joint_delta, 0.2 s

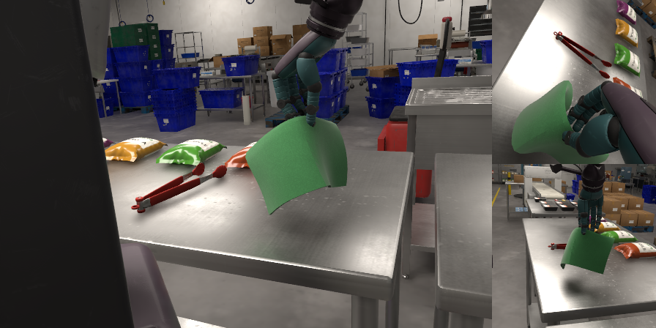R joints 80 21 9 89 24 78 -110, 247 -384 179, -14 -9 -99, 84 51 -17, 5, tips 15 36 125, 21 58 126, 4 55 125, -13 51 122, -27 52 109. Torso joints 677. Camera -332 -66 297, 90 -33 -27, -36 -93 -7

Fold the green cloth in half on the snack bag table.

R500500500500500500500498t500502499i500498500m500500500r500500500l500500500
